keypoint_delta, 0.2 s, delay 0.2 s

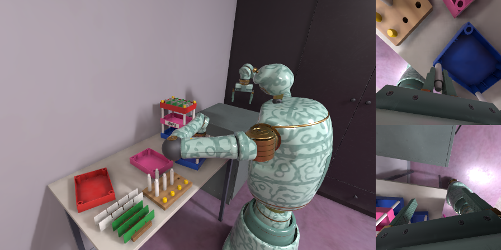R 396 376 1251, 0 100 -1, 96 0 -27, 110. L 79 583 858, -1 100 0, 3 0 100, 17. Base. Camera 679, 2 42 91, 100 -4 0

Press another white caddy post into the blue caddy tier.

R500500500 L499510500499499483500499517
